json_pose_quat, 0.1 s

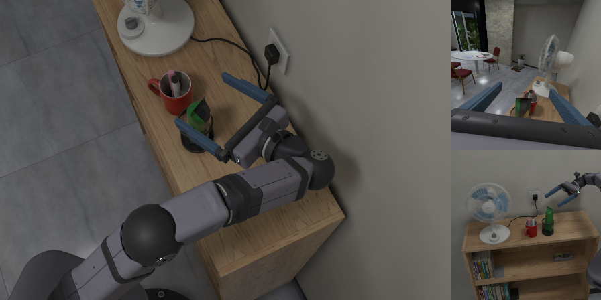R 510 -92 1318, 36 89 -27, 93 -38 0, 128. Camera 80 -293 2202, 36 13 -92, 33 -94 0
{"arm": {"position": [0.510, -0.092, 1.318], "rotation": [0.338, -0.662, -0.444, -0.500], "gripper": 0.128}}

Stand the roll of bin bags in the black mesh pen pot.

{"arm": {"position": [0.507, -0.099, 1.346], "rotation": [0.340, -0.659, -0.443, -0.504]}}
